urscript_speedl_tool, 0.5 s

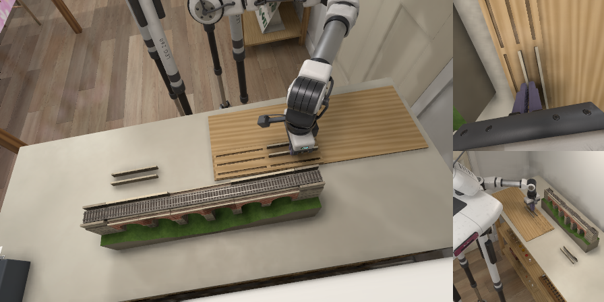R 115 635 340, 0 100 -1, -12 1 99, 4. Base. Camera 670, -10 87 48, 99 12 0

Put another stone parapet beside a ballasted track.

speedl(in_tool([0.089, -0.043, -0.148, 0.00, 0.00, 0.00]), a=5)
rq_move(244)
set_base([0.000, 0.000, 0.000])
